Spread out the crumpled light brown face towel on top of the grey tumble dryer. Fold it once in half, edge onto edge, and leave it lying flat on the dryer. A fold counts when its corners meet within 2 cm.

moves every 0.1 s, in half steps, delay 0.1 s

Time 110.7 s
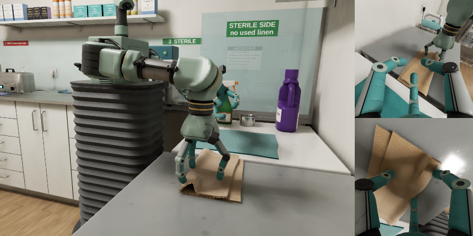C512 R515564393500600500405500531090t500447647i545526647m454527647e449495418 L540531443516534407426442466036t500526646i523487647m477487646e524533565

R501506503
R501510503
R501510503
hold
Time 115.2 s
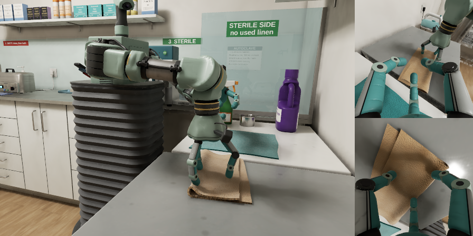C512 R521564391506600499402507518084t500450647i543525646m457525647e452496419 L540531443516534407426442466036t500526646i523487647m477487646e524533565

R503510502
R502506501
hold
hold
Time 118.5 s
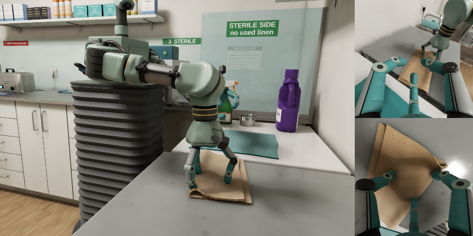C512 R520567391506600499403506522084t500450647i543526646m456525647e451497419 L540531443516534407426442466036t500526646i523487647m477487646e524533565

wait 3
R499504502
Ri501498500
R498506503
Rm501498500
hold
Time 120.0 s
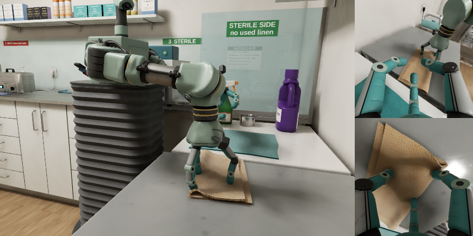C512 R520567391506600498403506522090t500441647i544525647m457525646e452498419 L540531443516534407426442466036t500526646i523487647m477487646e524533564

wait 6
R499506502502500501500
R500506500501500503500
hold
R499506502501498503500
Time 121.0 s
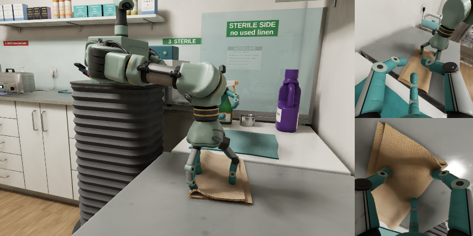C512 R520567391505600499403505522092t500439647i544525647m457525646e453498419 L540531443516534407426442466036t500526646i523487647m477487646e524533564

hold
hold
hold
Rt500493500
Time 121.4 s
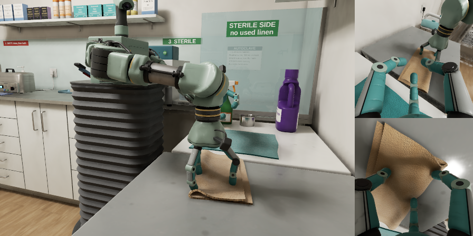C512 R521567391503600499402503522092t500439647i544525647m457525646e454498420 L540531443516534407426442466036t500526646i523487647m477487646e524533564

hold
Rt500494500
Rt500494500
Rt500494500
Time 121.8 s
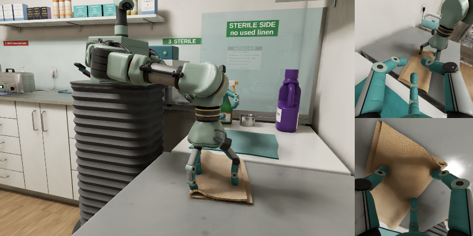C512 R521567391503600499402503521096t500432647i544525647m457525646e454498420 L540531443516534407426442466036t500526646i523487647m477487646e524533564

Rt500494500
Rt500495500
hold
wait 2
R499504502500500500500
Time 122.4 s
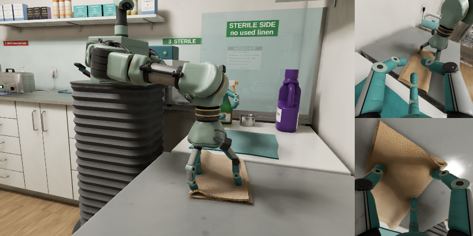C512 R521567391503600499402503521101t500425647i544525647m457525646e454498420 L540531443516534407426442466036t500526646i523487647m477487646e524533564

R497502501501500503500
R492502490501502503500
R483502481500504500500
R478504471500508500500
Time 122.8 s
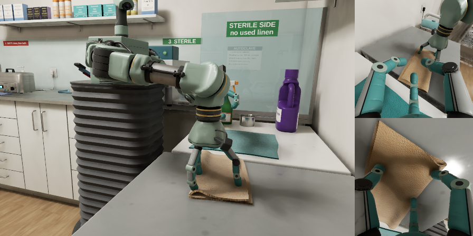C512 R520567390502600499402502522100t500424647i543524647m457524646e455497420 L540531443516534407426442466036t500526646i523487647m477487646e524533564

R473504468500508500500
R471502466500508500500
R471502466500508500500
R471502466500508500500
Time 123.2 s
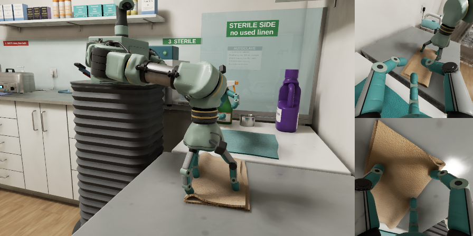C512 R517567384502600499404502526100t500424647i542522647m456524646e455497420 L540531443516534407426442466036t500526646i523487647m477487646e524533564

R475504471500506500500
R481504482500504500500
hold
R492502498
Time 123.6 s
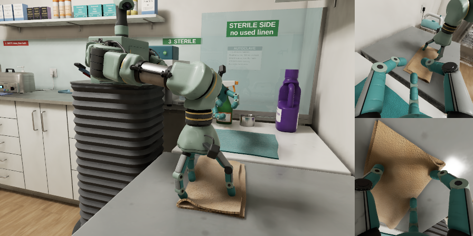C512 R514567380502600499404502529100t500424647i542522647m456524646e454497419 L540531443516534407426442466036t500526646i523487647m477487646e524533564

hold
hold
R495486501
R495470501
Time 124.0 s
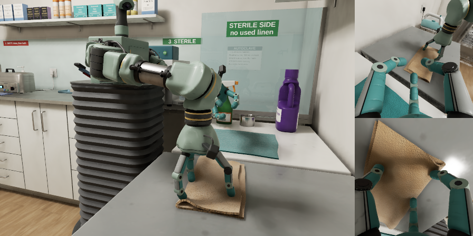C512 R514567380502600499404502529100t500424647i542522647m456524646e454497419 L540531443516534407426442466036t500526646i523487647m477487646e524533564

R495454504
R496442511
R495434525
R494428534499502502500
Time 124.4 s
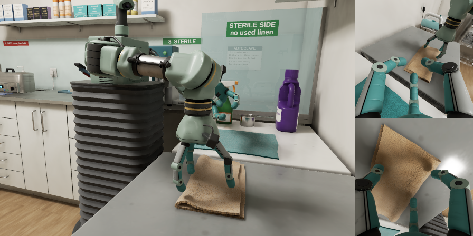C512 R513560380502600499405502530101t500424647i544523647m457524646e452494419 L540532443516534407426442466036t500526646i523487647m477487646e524533564

R495446532
hold
R498492508502500501500
hold
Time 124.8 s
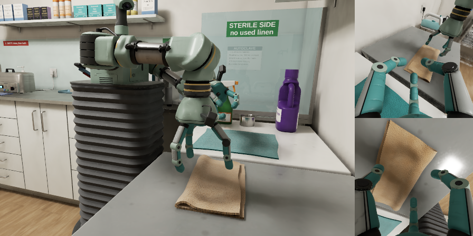C512 R512552384501600499405502530101t500424647i544523647m457524646e448490417 L540531443516534407426442466036t500526646i523487647m477487646e524533565

hold
hold
R503498523500498500500t500516499i499502499m499501500
R508500542498496499500t500522499
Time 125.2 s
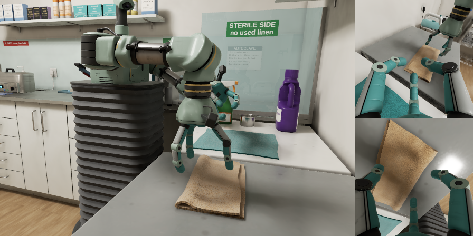C512 R513552384501600500405501530100t500425647i544523647m457524646e449490417 L540531443516534407426442466036t500526646i523487647m477487646e524533565

R514504562498494499500t500519499
R518506571499494497500t500502500i499500500m501500500
R519508577501492498500t500503500i491495499m509496499
R521508578501492498500t500502500i501500500m500501500
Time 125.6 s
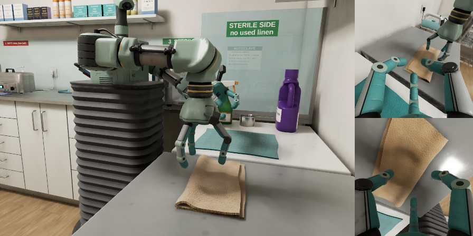C512 R516554393502600499404502527087t500444647i542525646m457524646e447490417 L540531443516534407426442466036t500526646i523487647m477487646e524533565

R521508578501492498500t500505500i502501500
R521508578499492497500t500504500
R521508575499492497500i502501500
R519510570m499500500
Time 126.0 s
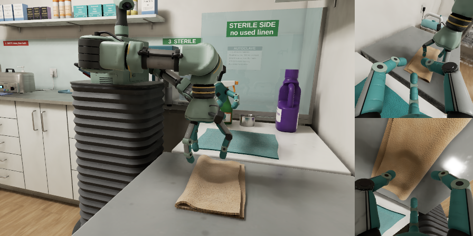C512 R520556406503600499403503522084t500449646i542524646m457525646e447492417 L540531443516534407426442466036t500526646i523487647m477487646e524533565

R516516551500496500500
R513524533
R511528513500498500500
R509528505
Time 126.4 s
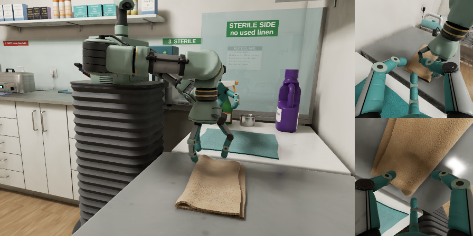C512 R523559414503600499402504520084t500450646i543525646m457525646e450494418 L540531443516534407426442466036t500526646i523487647m477487646e524533564

R507522500
R509518501
R507514500
R506514501
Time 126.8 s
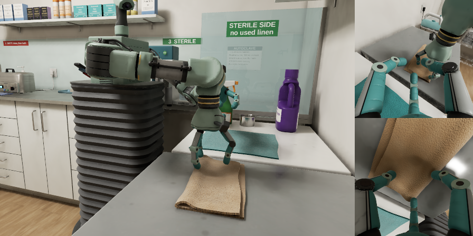C512 R524564414503600499402504520084t500450646i543525646m457525646e452496418 L540531443516534407426442466036t500526646i523487647m477487646e524533564

R504512500
R502512501
R502512501
R501512503
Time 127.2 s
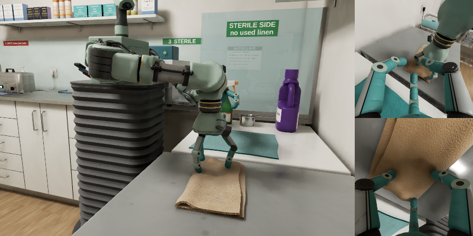C512 R525566414504600499402504520084t500450646i543525646m457525646e453497419 L540531443516534407426442466036t500526646i523487647m477487646e524533564

hold
hold
Ri500499501
hold
Rm499499501
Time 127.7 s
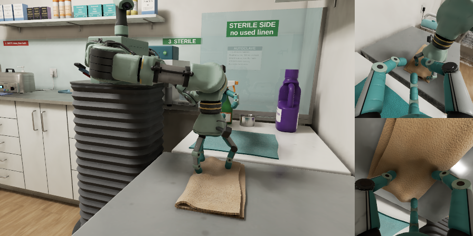C512 R526567414503600499402504520084t500450646i543526646m457526646e454498419 L540531443516534407426442466036t500526646i523487647m477487646e524533564

Rt500489500
Rt500488500
R499508502t500489500
Rt500492500
hold
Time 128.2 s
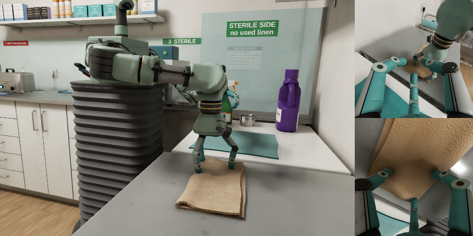C512 R526567414503600499402503520091t500439646i543526646m457526646e454498419 L540531443516534407426442466036t500526646i523487647m477487646e524533564

hold
hold
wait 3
R499494502t500503500i513506500m487506500
R499482502t500502500i517509500m483509500
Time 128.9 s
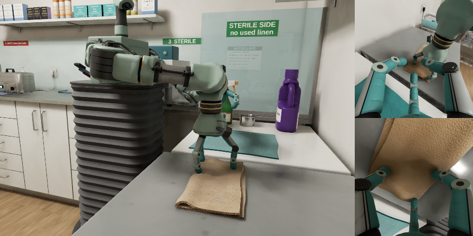C512 R526567414503600499402503520094t500435647i543526646m457526646e454498420 L540531443516534407426442466036t500526646i523487647m477487646e524533564

R498466503t500501500i519509499m481509499
R496450502t500499500i513506498m487507498 L498496503
R494432499i501500500m499500500
R487426490t500499500i495498501m505498501
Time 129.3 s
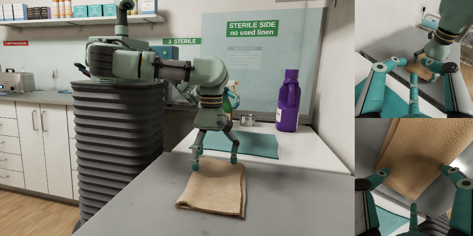C512 R526562413503600499402503520121t500437647i562535646m438535646e453496419 L540532443516534407426442466036t500526646i523487647m477487646e524533564

R474422473500498500500t500499500m506497501
R462424454502496501500
R451426441501496503500i498499500
R447426433501496503500
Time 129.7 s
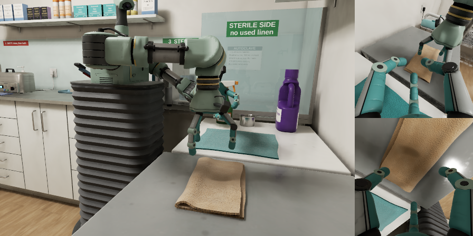C512 R521549408503600499402503518114t500436647i557533647m444533647e450489418 L540531443516534407426442466036t500526646i523487647m477487646e524533565

R447426433500496504500
R445426432
R449430437501496503500
R451434441501496503500
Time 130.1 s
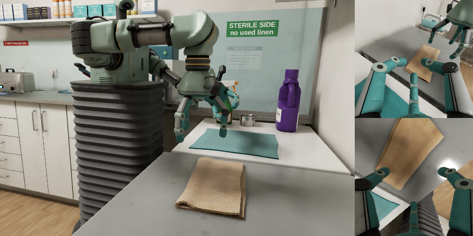C512 R512537396502600500401502516113t500436647i556532647m444532647e444483416 L540531443516534407426442466036t500526646i523487647m477487646e524533565

R460446453
R469460465
R481476482
hold
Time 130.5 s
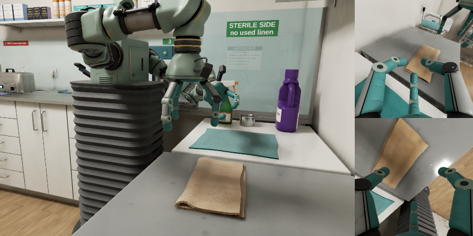C512 R506529388501600501401501514113t500436647i556532647m444532647e441478416 L540531443516534407426442466036t500526646i523487647m477487646e524533565

hold
hold
hold
hold
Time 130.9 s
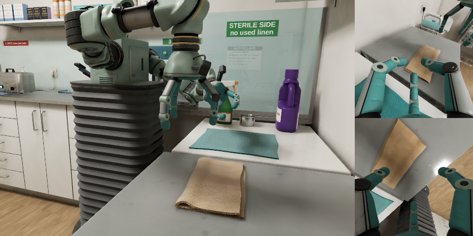C512 R505528387500600500401500515113t500436647i556532647m444532647e441478416 L540531443516534407426442466036t500526646i523487647m477487646e524533565

hold
hold
hold
hold
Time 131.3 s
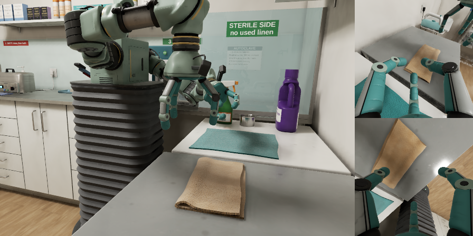C512 R505528387500600500401500515113t500436647i556532647m444532647e441478416 L540531443516534407426442466036t500526646i523487647m477487646e524533565

done
